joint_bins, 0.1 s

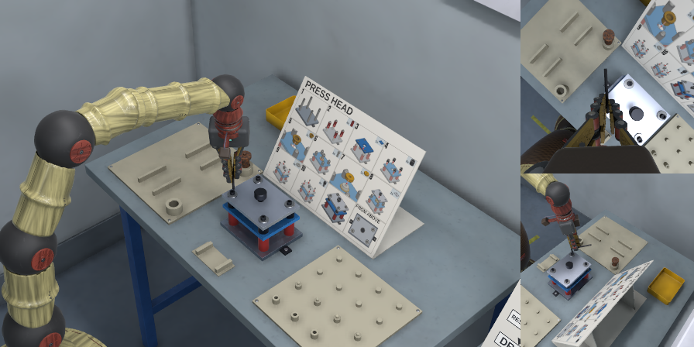R joints 7 9 14 86 8 63 -45, 636 -43 164, 16 10 -98, 57 -82 1, 5. Torso joints 49. Base. Camera -514 -1050 1470, 59 47 -65, 62 -79 -1

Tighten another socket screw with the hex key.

128 127 128 129 128 127 128 0 128 128 128 128
